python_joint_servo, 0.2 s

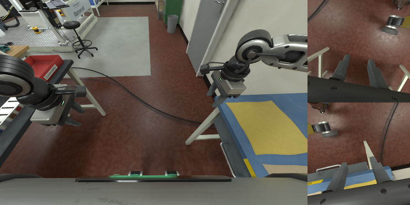R joints 97 63 -101 121 -90 84 -33, 370 -244 984, 0 0 -100, 100 3 0, 50. L joints 93 83 -99 143 80 -84 -28, 288 275 982, 11 0 -99, -99 -2 -11, 40. Torso joints 455. Base. Head 0 54. Camera 111 0 1318, 58 0 -81, 0 -100 0
right.servo_j([1.687, 1.093, -1.767, 2.117, -1.575, 1.463, -0.582])
right.gripper.move(0.050)
left.servo_j([1.624, 1.442, -1.720, 2.498, 1.402, -1.459, -0.481])
left.gripper.move(0.040)
torso.move(0.455)
base.move(0.000, 0.000, 0.000)
head.move(-0.002, 0.949)

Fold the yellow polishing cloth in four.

right.servo_j([1.689, 1.098, -1.766, 2.120, -1.574, 1.465, -0.584])
left.servo_j([1.624, 1.442, -1.720, 2.500, 1.401, -1.459, -0.479])
base.move(0.004, 0.000, -0.041)
head.move(-0.005, 0.948)
